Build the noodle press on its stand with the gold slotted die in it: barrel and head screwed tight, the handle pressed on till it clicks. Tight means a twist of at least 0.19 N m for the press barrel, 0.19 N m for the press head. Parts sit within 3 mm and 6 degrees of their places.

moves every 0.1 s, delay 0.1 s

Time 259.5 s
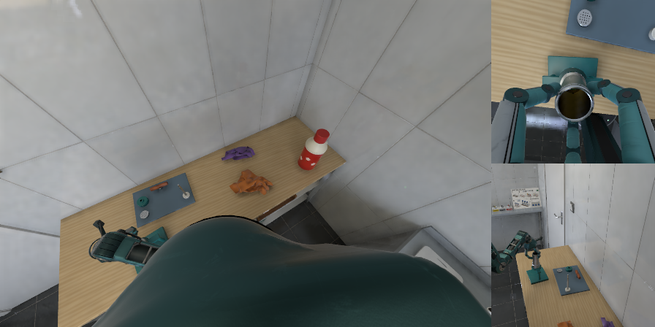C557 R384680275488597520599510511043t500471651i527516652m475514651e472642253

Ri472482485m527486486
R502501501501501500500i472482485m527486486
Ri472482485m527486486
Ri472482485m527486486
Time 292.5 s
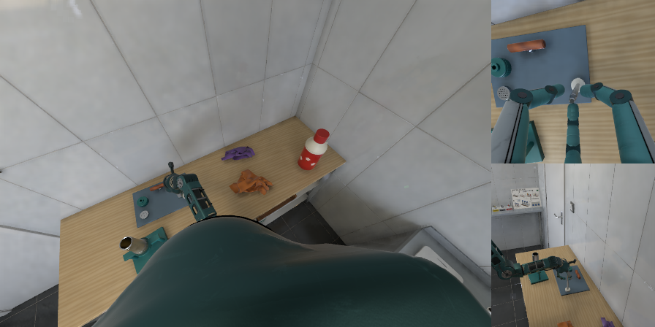C557 R415695345478594527596526487031t500475652i520511652m480512651e480640272

Rt500504500
Rt500504500i496498500m504498500
Rt500505500i496497500m504498500
Ri496497500m504498500
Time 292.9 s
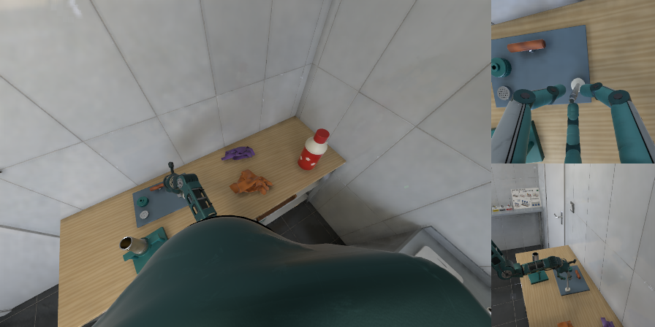C557 R415695345478594527596526487025t500479652i518510652m482511652e481640272

Rt500504500i496497500m504498500
Rt500505500i495497500m504498500
Rt500505500i495497500m504497500
Rt500505500i495497500m504497500
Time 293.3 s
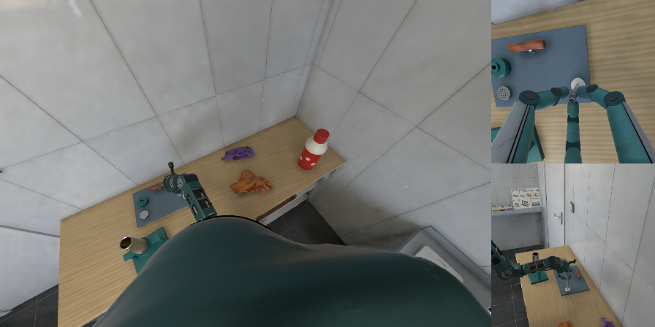C557 R415695345478594527596526487014t500485652i513507653m486508653e480640272

Rt500499500i499500500m505497500
Rt500499500i500500499m505497500
Rt500507497i491495495m507496496
Rt500513494i484491491m511494492
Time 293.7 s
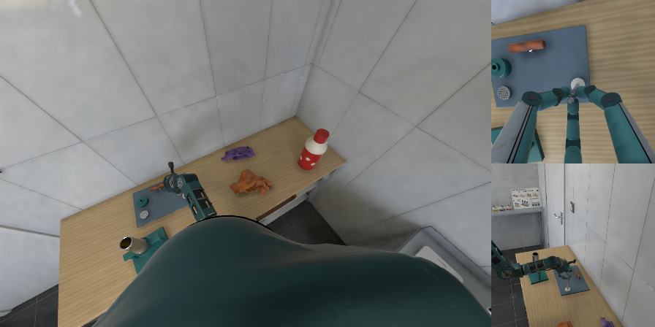C557 R414695345478594527596526487009t500485653i512507654m490506653e480640272

R500499500t500514493i483490490m512493491
R500489500i484490490
R500478499499499500500t500512494i484490490
R498465495499497500500i484490490
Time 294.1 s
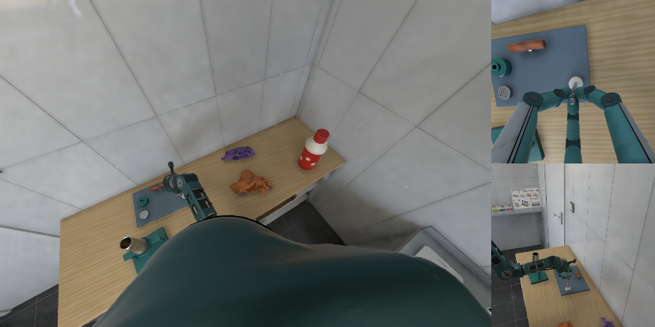C557 R415693344478594526596526487006t500488652i510506653m492505652e481640272

R495455490499495499500t500513494i483489490m512493492
R492452483499493499500t500514493i481488488m514492491
R489453477499492499500t500516491i480487486m516491489
R487457470499492499500t500517491i479486485m517490488
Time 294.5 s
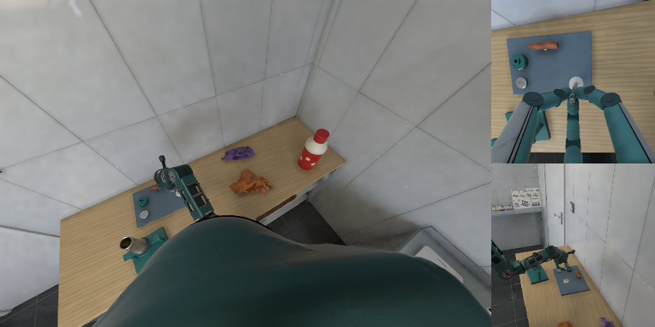C557 R413675340477594524596525493005t500488652i510506653m492505652e480640272

R485461466498491498500i479486485
R483466463498490498500i479486485
R482469461499490499500i479486485
R481471458499490499500i479486485m516491489
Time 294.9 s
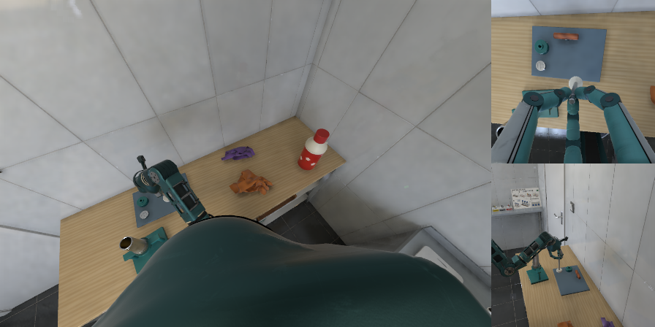C557 R406658326476595519597523506005t500488652i510506653m492505651e475639272

R481473456498489499500i480486485
R480477456498489499500i480486485
R480479456499489498500i480486485
R480482454499489498500i480486486
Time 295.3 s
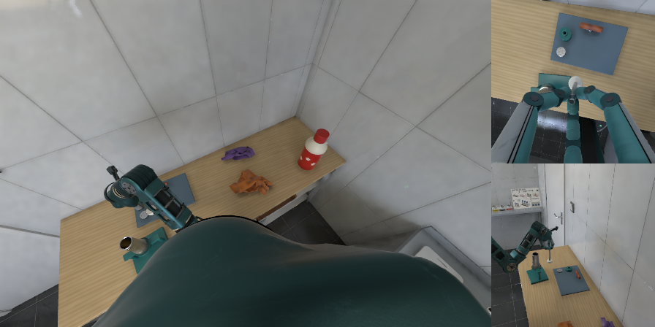C557 R398646307475596514595522521005t500488652i510506653m492505651e468637270

R479484453498489499500t501516491i480485485
R479488454498489499500t501516491i480485486
R481492457499490499500t501517491i480485486
R486498466499492499500t501517491i480485486
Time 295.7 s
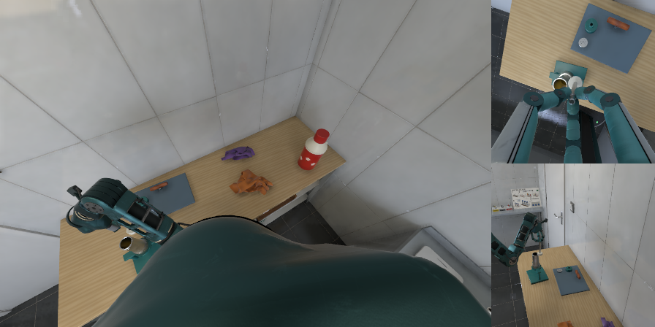C557 R389639286475597509591520536005t500488652i510506653m492505651e460635266

R491503478500494499500i480485485
R495503490500497500500t501516491i480485485
Rt501517491i480485485
Rt501517491i480484485
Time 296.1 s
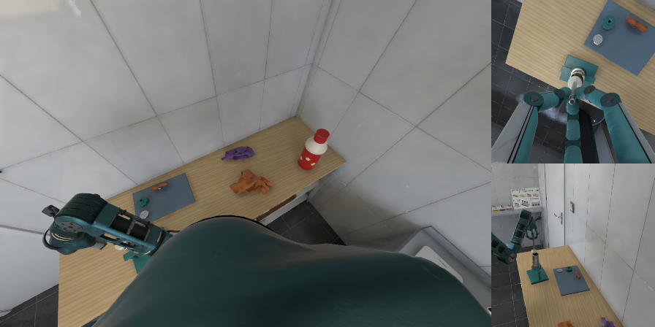C557 R384640275476597507588519544005t500488652i510506653m492505651e457634263

Rt501517491i480484485
R500501500t501517491i480484485m515491490
R500505502t501517491i480484485
R501509504t501517491i480484485
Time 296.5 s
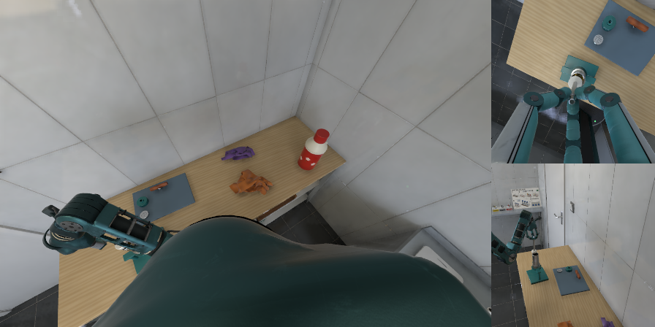C557 R384640275476597506588519544005t500488652i510506653m492505651e457634263

R501510503t501517491i480484485
R501509502t501517491i481484485
R501508501t501517490i481484485
R500507500t501517490i481484485
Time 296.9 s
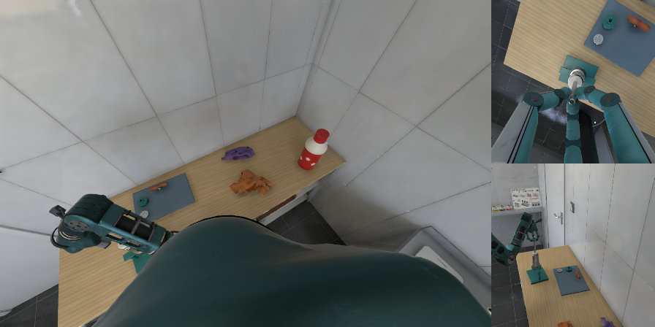C557 R384644277476597506588519544005t500488652i510506653m492505651e459635262

R500504500t501517490i481483485
Rt501517490i481483485
Rt501517491i481483485
Rt501517491i481483485m515492491
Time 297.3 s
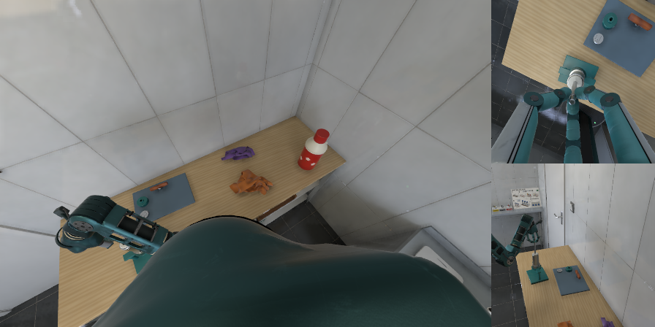C557 R384646277476597506588519544005t500488652i510506653m492505651e461636262

R500501500t501517491i481483485
R500510499t501517491i481483485
R500520498t501517491i481483485
R500528498t501517490i481483485
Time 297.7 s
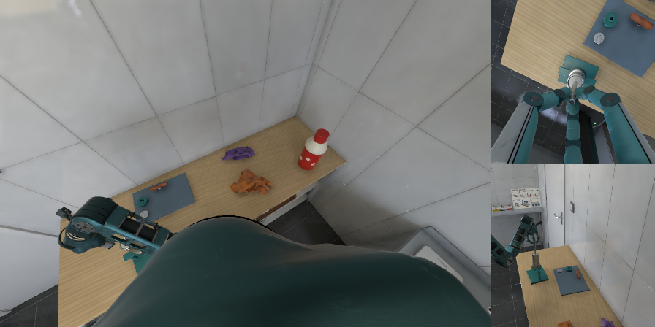C557 R384649276476597506588519544005t500488652i510506653m492505652e461637261

R501532498t501517490i481483485m514492491
R501533497t501517490i481483485
R500530498t501517490i481483485
R500522499t501517490i481483485
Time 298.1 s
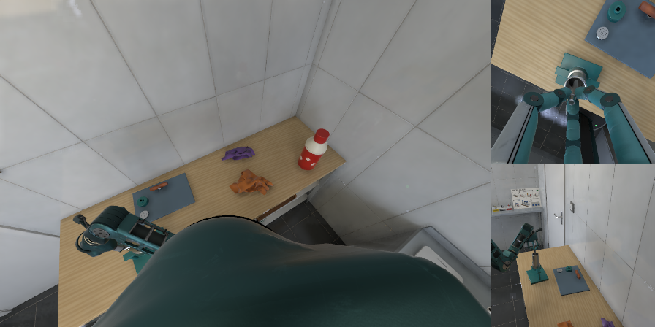C557 R384663275476597506588519544005t500488652i510506653m492505652e468640258

R500514499t501517490i481483485
R501507499t501517490i481483485
Rt501517491i481483485
Rt501517491i481483485
